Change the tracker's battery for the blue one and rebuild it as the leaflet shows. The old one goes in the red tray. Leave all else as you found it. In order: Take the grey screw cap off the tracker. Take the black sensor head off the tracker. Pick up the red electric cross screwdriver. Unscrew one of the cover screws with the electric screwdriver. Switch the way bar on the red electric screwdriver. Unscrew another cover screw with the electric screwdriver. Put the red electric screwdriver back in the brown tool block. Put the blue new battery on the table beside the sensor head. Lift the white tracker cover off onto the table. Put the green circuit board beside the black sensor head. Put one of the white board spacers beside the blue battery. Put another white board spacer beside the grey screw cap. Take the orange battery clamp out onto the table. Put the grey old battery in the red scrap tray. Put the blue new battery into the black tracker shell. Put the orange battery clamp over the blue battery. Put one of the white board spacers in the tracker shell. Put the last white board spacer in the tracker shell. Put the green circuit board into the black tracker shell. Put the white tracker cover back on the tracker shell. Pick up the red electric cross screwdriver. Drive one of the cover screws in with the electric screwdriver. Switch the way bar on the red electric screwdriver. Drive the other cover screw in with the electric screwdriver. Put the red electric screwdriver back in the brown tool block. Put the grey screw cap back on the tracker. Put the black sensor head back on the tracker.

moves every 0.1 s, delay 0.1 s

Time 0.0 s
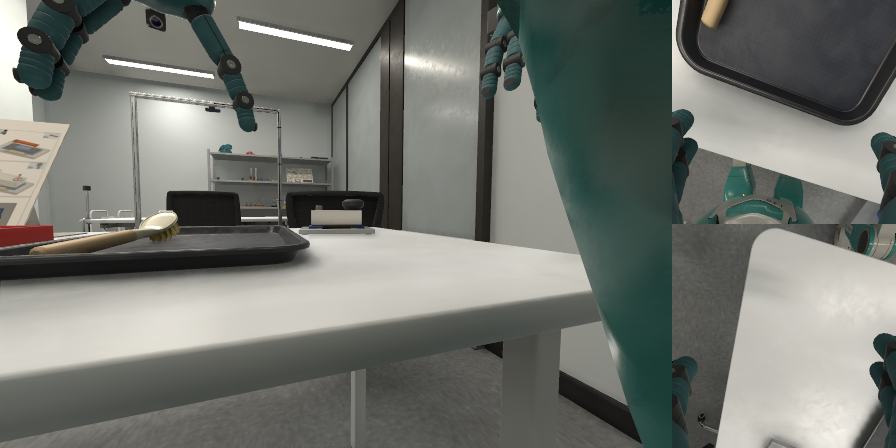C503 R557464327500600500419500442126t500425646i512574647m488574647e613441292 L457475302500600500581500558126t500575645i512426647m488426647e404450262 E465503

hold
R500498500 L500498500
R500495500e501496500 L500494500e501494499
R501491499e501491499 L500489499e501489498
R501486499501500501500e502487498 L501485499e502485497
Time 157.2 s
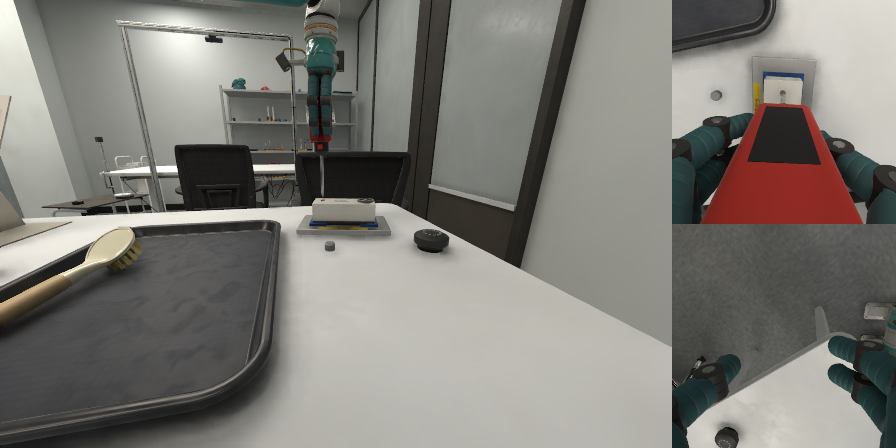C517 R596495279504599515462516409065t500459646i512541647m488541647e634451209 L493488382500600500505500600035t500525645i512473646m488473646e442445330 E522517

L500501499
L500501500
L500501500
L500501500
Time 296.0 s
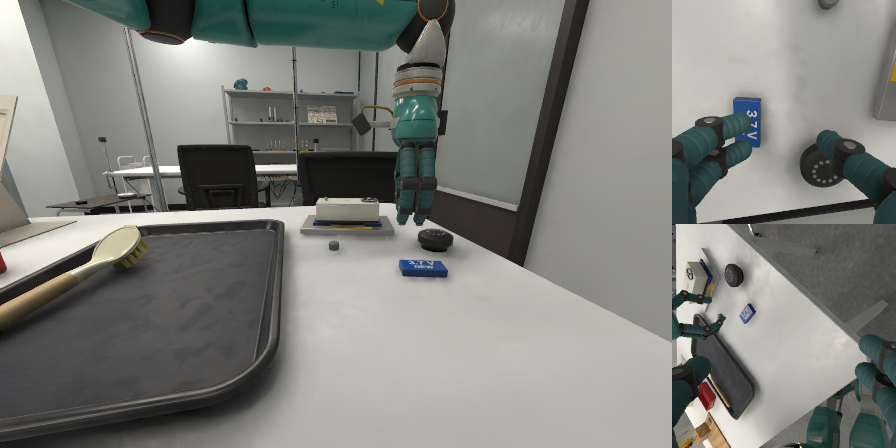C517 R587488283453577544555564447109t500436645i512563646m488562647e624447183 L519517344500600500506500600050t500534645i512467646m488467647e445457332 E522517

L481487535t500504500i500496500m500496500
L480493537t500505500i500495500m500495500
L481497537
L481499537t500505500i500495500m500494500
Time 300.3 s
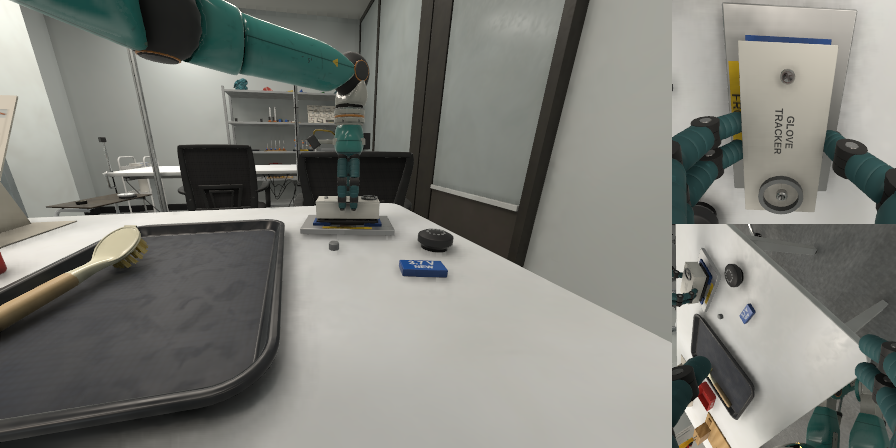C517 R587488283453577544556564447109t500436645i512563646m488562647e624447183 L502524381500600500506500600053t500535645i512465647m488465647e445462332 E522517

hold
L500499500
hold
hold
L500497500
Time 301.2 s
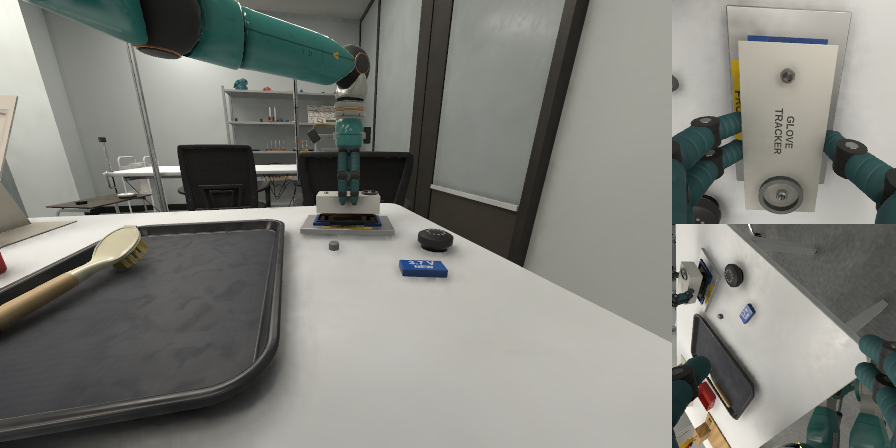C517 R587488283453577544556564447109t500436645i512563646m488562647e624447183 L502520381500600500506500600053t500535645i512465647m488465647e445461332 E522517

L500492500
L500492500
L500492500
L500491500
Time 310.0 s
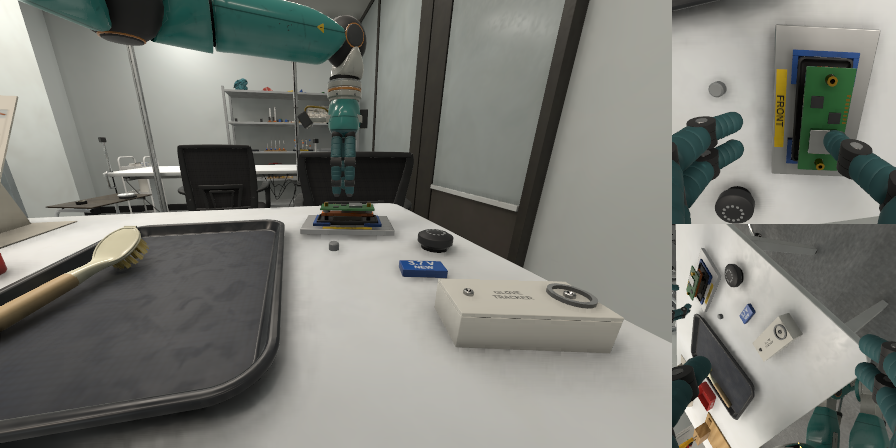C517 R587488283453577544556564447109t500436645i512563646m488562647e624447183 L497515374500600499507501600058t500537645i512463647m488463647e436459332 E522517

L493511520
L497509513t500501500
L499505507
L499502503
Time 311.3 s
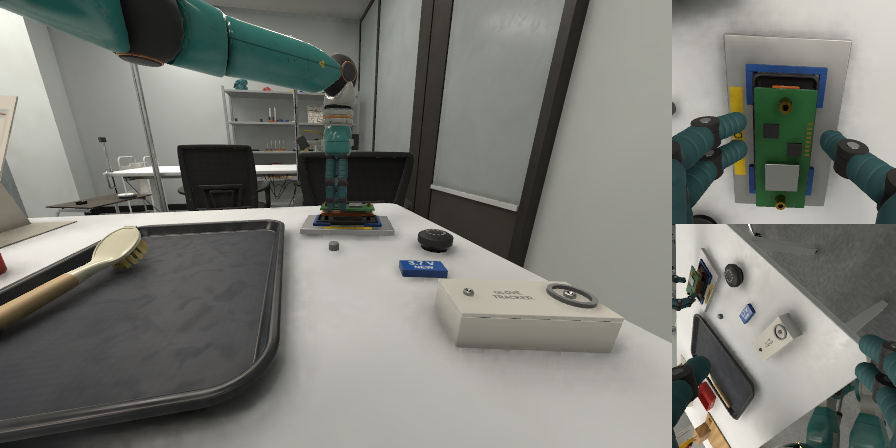C517 R587488283453577544556564447109t500436645i512563646m488562647e624447183 L496526381500600500506500600054t500536646i512465647m488465647e440464332 E522517

hold
L500501500500500500500
hold
hold
Lt500496500i500505500m500504500
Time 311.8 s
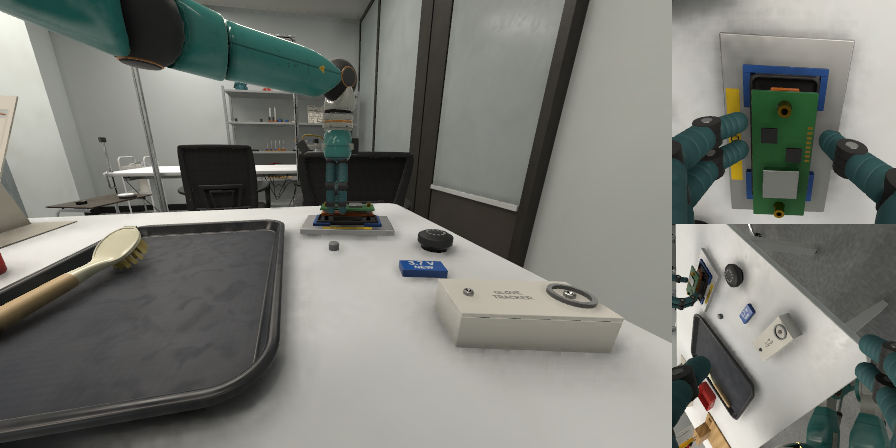C517 R587488283453577544556564447109t500436645i512563646m488562647e624447183 L496526381500600500506500600053t500535646i512465647m488465647e440464332 E522517

Lt500495500m500505500
Lt500495500i500506500m500505500
Lt500495500i500506500m500505500
Lt500499500i500501500m500505500
Lt500497499i500502499m500502499
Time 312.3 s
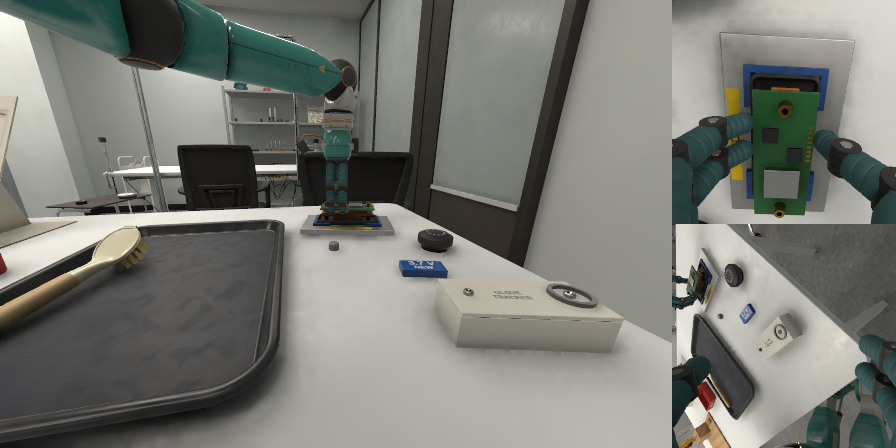C517 R587488283453577544556564447109t500436645i512563646m488562647e624447183 L496526381500600500506500600043t500531646i512470647m488470647e440464332 E522517

Lt500493498i500505498m500504498
Lt500492498i500506498
Lm500505499
hold
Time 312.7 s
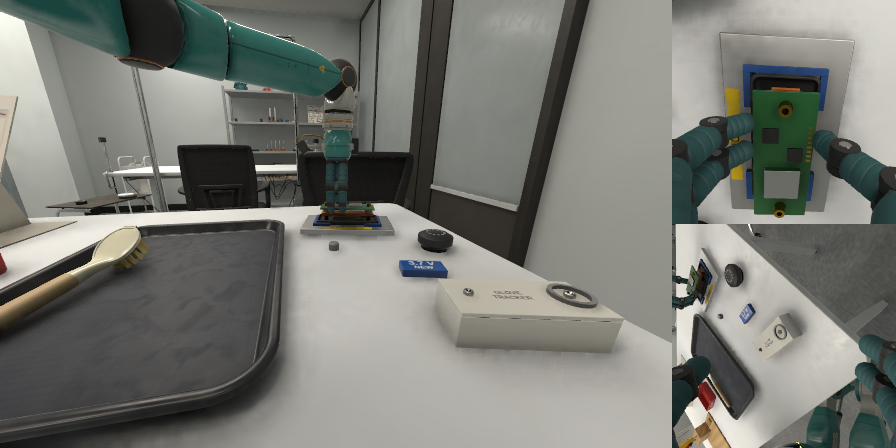C517 R587488283453577544556564447109t500436645i512563646m488562647e624447183 L496526381500600500506500600042t500530645i512471646m488471646e440464332 E522517

hold
L500499500
L501497500
L501496500
L500497500
L500497500
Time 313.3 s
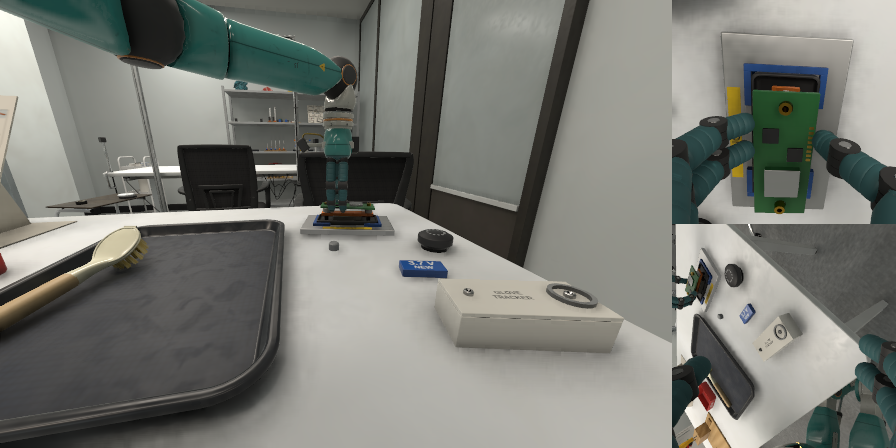C517 R587488283453577544556564447109t500436645i512563646m488562647e624447183 L496525381500600500506500600042t500530645i512471646m488471646e440464332 E522517

L500497500
L500496500
L500496501
L500496500
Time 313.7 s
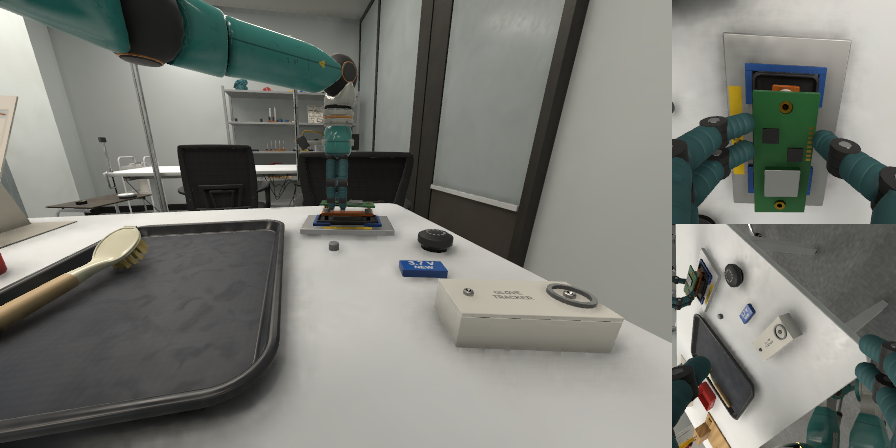C517 R587488283453577544556564447109t500436645i512563646m488562647e624447183 L496524381500600500506500600042t500530645i512471646m488471646e440463332 E522517

L500497500
L500498500
L500499500
hold
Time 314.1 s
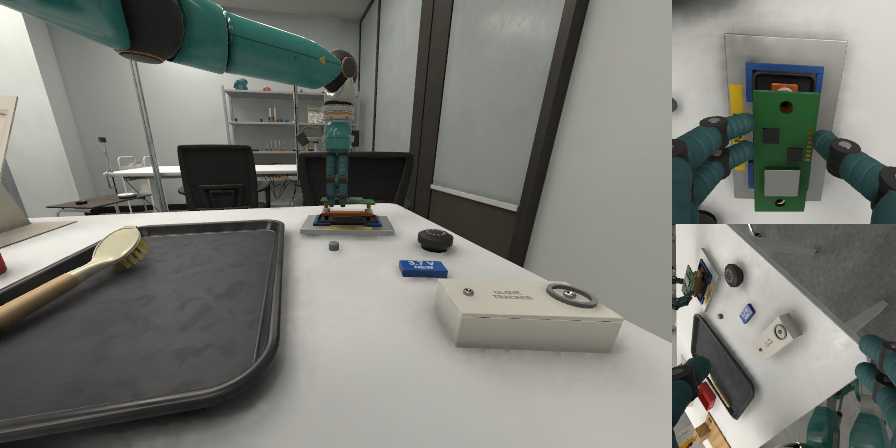C517 R587488283453577544556564447109t500436645i512563646m488562647e624447183 L496523382500600500506500600042t500530645i512471646m488471646e440462332 E522517

hold
L501498499
L502495497e500494500
L505492494
L508491492
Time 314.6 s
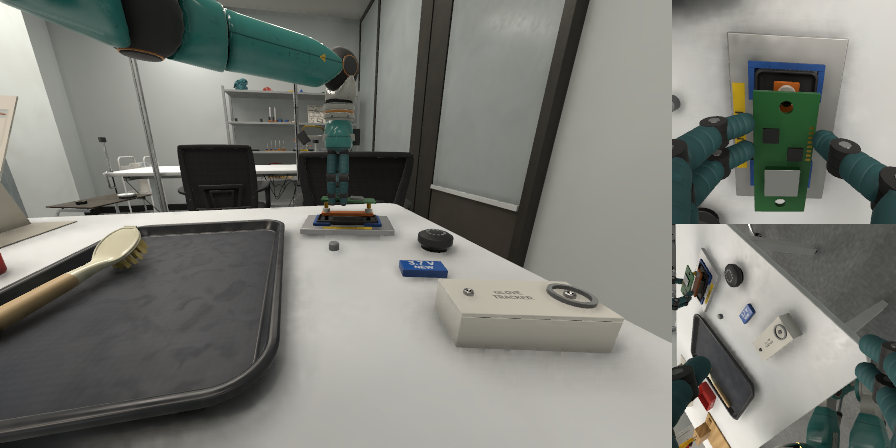C517 R587488283453577544556564447109t500436645i512563646m488562647e624447183 L497521381500600500506500600042t500530645i512471646m488471646e440461332 E522517

L513493487
L516495483
L519497482
L520499482
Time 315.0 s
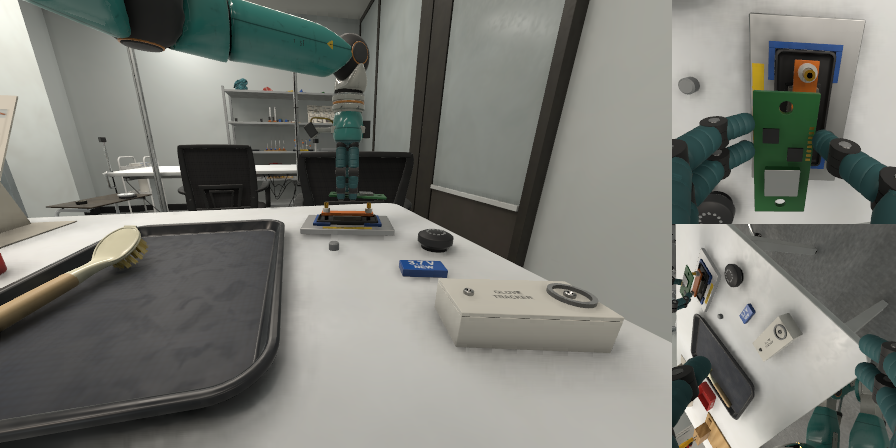C517 R587488283453577544556564447109t500436645i512563646m488562647e624447183 L503518375500600501506500600042t500530645i512471646m488471646e441459332 E522517

L521501481
L522502481499501500500
L523502482
L523502483
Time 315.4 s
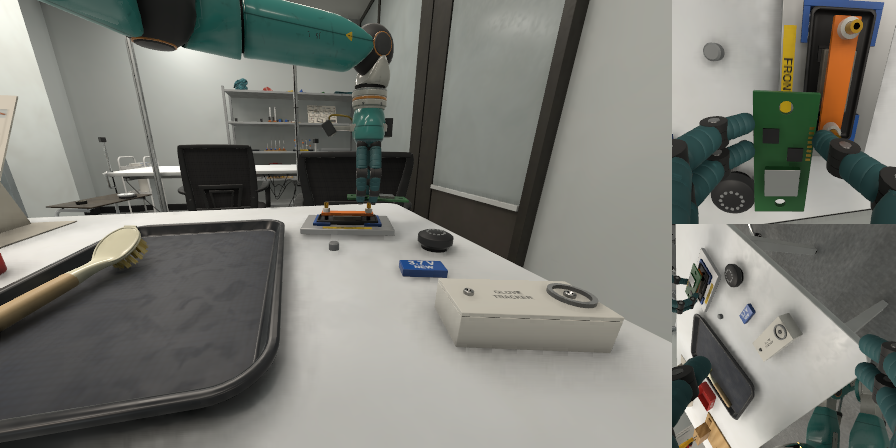C517 R587488283453577544556564447109t500436645i512563646m488562647e624447183 L512519367500600500507500600042t500530645i512471646m488471646e447460332 E522517

L523502483
L523503484
L522504484
L521506485
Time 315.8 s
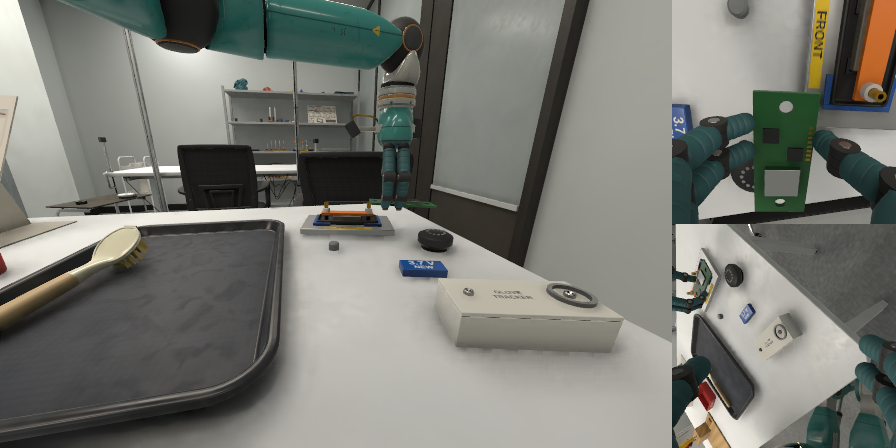C517 R587488283453577544556564447109t500436645i512563646m488562647e624447183 L522520359500600500507500600042t500530645i512471646m488471646e454460331 E522517

L519509487
L516512489
L511513492
L506513495
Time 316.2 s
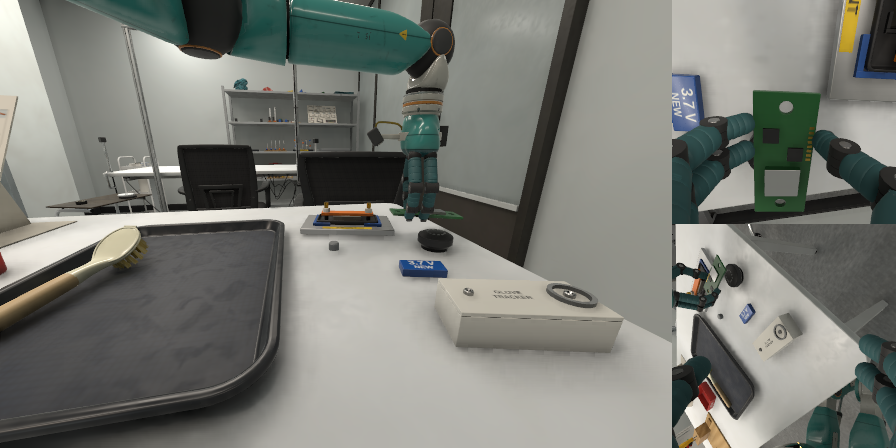C517 R587488283453577544556564447109t500436645i512563646m488562647e624447183 L529524354500600500507500600042t500530645i512471646m488471646e459463330 E522517

L503510498
L502506499
L501502499
hold
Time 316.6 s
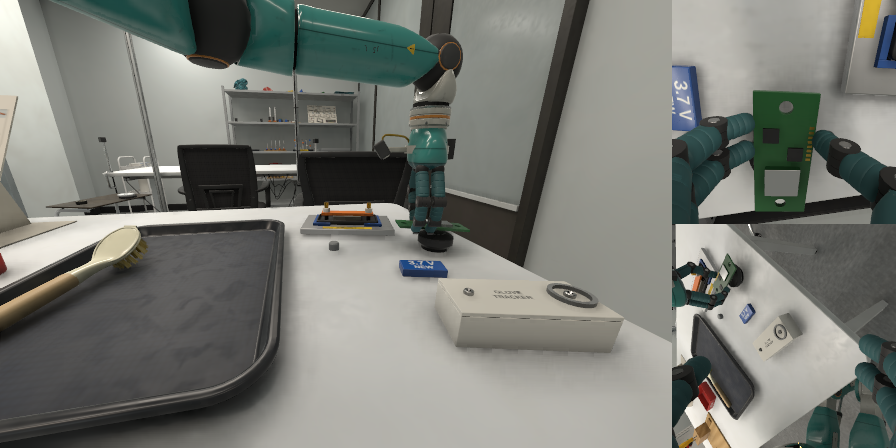C517 R587488283453577544556564447109t500436645i512563646m488562647e624447183 L531528353500600500507500600042t500530645i512471646m488471646e460465330 E522517

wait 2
L500500500
L501501500
L501502500
L501503500
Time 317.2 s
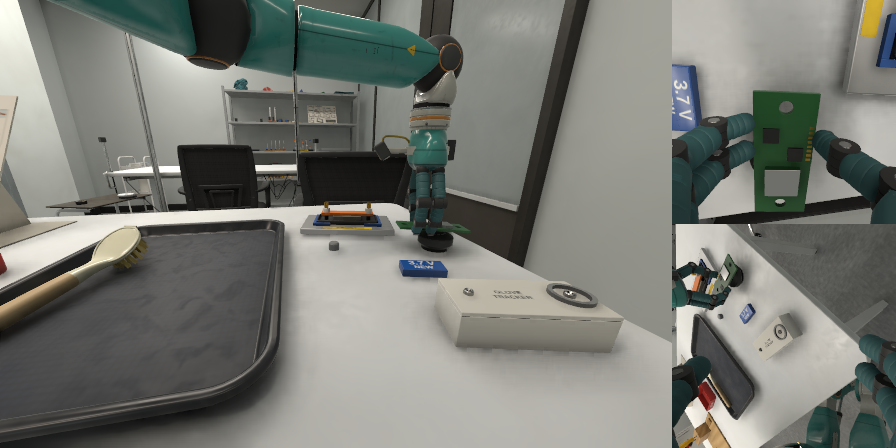C517 R587488283453577544556564447109t500436645i512563646m488562647e624447183 L531528353500600500507500600042t500530645i512471646m488471646e460465330 E522517

L501503500
L501503500
hold
L500502500
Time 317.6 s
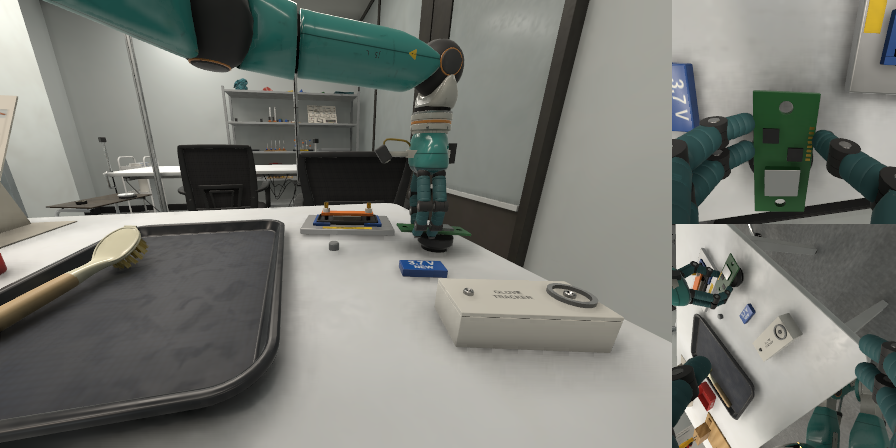C517 R587488283453577544556564447109t500436645i512563646m488562647e624447183 L531530353500600500507500600042t500530645i512471646m488471646e461466330 E522517

hold
L500501500
hold
hold
Lt500496499i500502500m500502500
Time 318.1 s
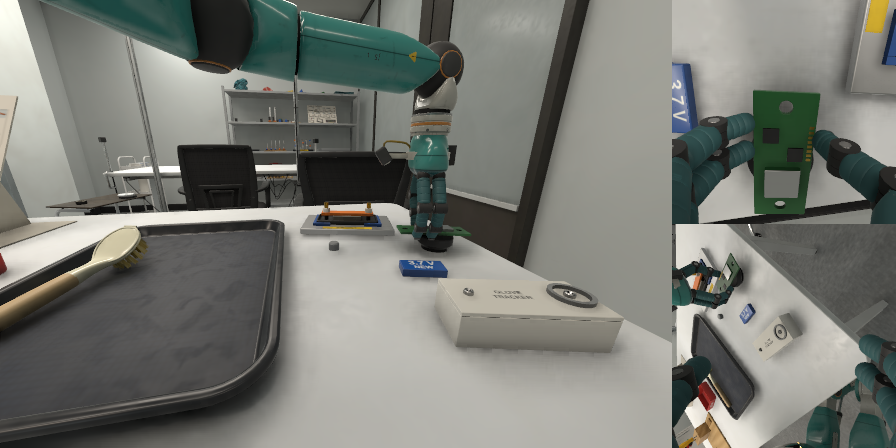C517 R587488283453577544556564447109t500436645i512563646m488562647e624447183 L531530353500600500507500600042t500530645i512471646m488471646e461466330 E522517

Lt500501500i500501500m500501500
Lt500502500i500499500m500498500
Lt500503500i500497500m500497500
Lt500503500i500496500m500496500
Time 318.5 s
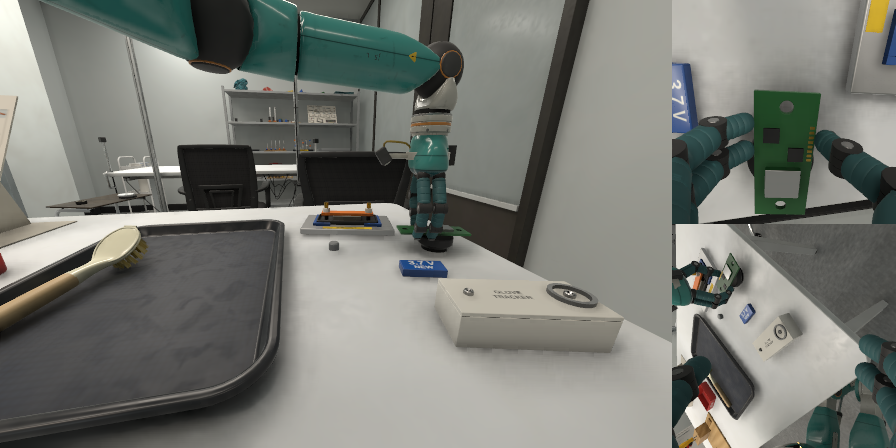C517 R587488283453577544556564447109t500436645i512563646m488562647e624447183 L531530353500600500507500600046t500532645i512469646m488469646e461466330 E522517

Lt500504500i500495500m500496500
Lt500504500
Lm500498500
Lm500498500
hold
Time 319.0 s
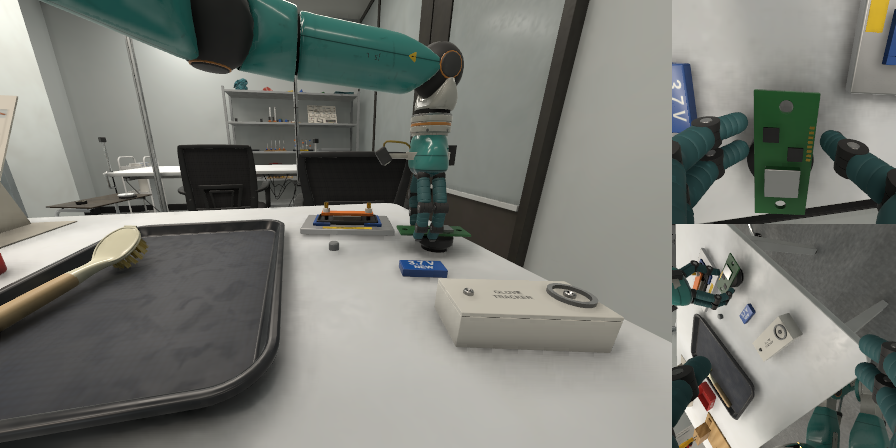C517 R587488283453577544556564447109t500436645i512563646m488562647e624447183 L531530353500600500507500600055t500537645i512465646m488465646e461466330 E522517

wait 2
L500496501
L499492501
L498487503
L496484506t500499500i500501500m500501500
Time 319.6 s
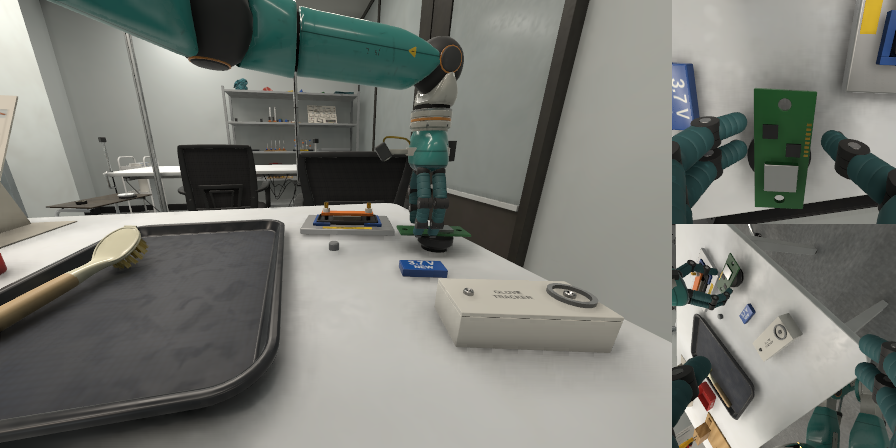C517 R587488283453577544556564447109t500436645i512563646m488562647e624447183 L531527353500600500507500600055t500537645i512465646m488464646e460464330 E522517

L493482511i500501500
L489483516t500497500i500503500m500503500
L486486520t500497500
L484489522t500497500i500503500m500503500
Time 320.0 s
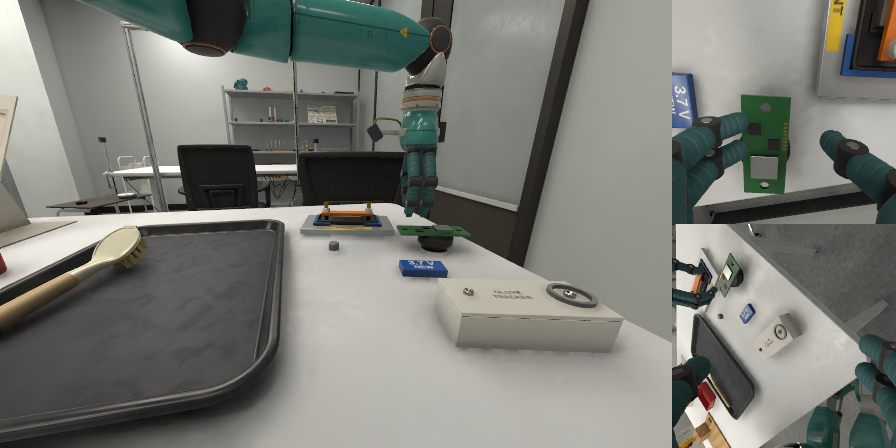C517 R587488283453577544556564447109t500436645i512563646m488562647e624447183 L527520360500600500507500600051t500535645i512467646m488466646e458461330 E522517

L483492523
L484494524t500495499i500504499m500504499
L484497525t500495500i500505500m500505500
L484498525t500498500i500501500m500501500
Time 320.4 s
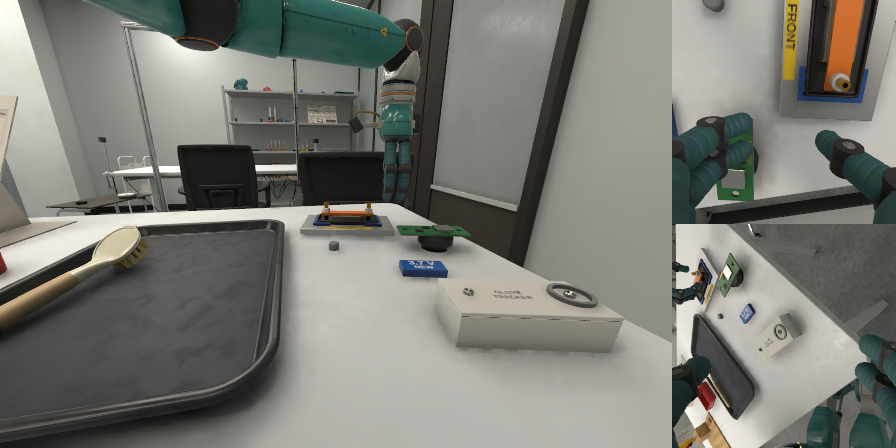C517 R587488283453577544556564447109t500436645i512563646m488562647e624447183 L520517370500600499507501600043t500530645i512471646m488470646e457460330 E522517

L485501523t500495500i500504500m500504500
L488504520t500496500i500504500m500504500
L491507515t500496500
L494508510501500500500i500504500m500504500
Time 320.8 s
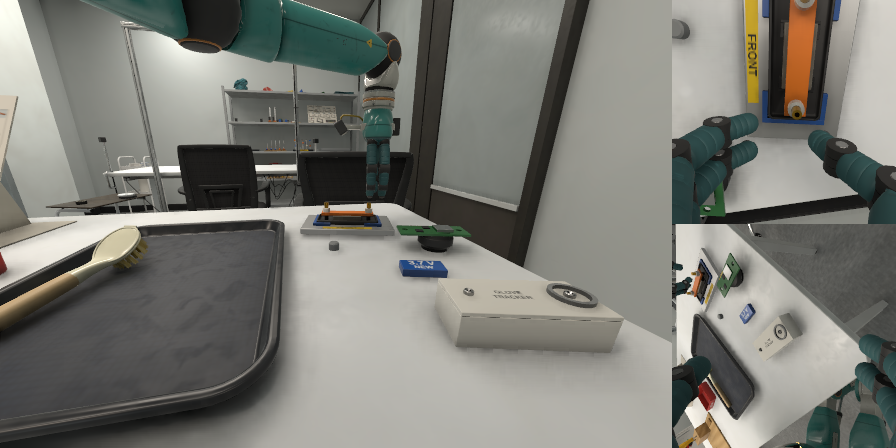C517 R587488283453577544556564447109t500436645i512563646m488562647e624447183 L514518379500600499507501600034t500526645i512474646m488474646e458461330 E522517

L497506507t500497500i500502500m500502500
L498504504t500499500m500502500
Lt500498500i500501500
Lt500501500
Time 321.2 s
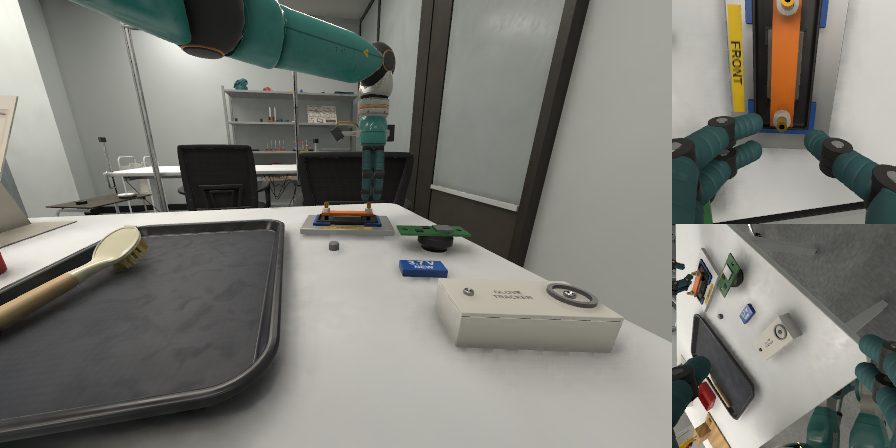C517 R587488283453577544556564447109t500436645i512563646m488562647e624447183 L513520381500600500507500600030t500524645i512476646m488476646e458462330 E522517

Lt500498500i500502500m500501500
Lt500501500i500500501
Li500499500m500499500
L500504500i500500501m500500501
L500508501i500501500m500499500
L500513500t500496499i500503499m500502499
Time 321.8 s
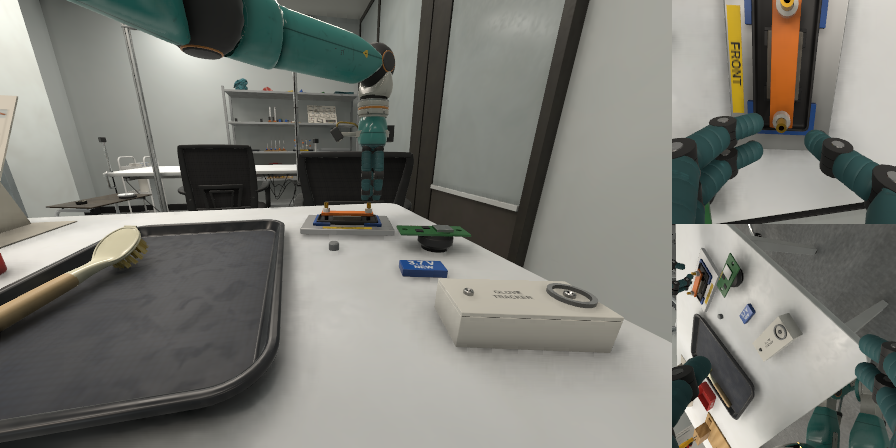C517 R587488283453577544556564447109t500436645i512563646m488562647e624447183 L513521381500600500507500600031t500524645i512477647m488477647e458463330 E522517

L499514500t500499501i500501500m500502500
L499512500t500498500i500503500m500502500
L499507501t500496499i500505499m500504500
Lt500501500i500499500m500500501
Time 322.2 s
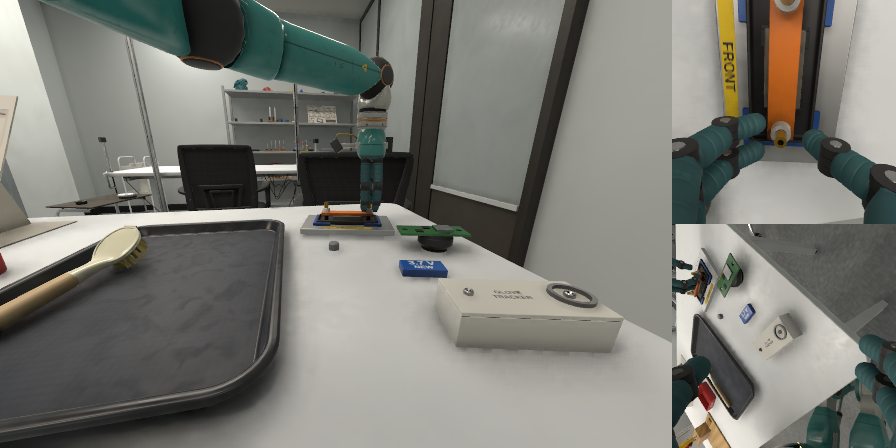C517 R587488283453577544556564447109t500436645i512563646m488562647e624447183 L513526381500600500507500600026t500522645i512479647m488478646e458465330 E522517

L500501500i500498500m500499500
Lt500502501
Lm500499500
Lt500496500i500504500m500504500
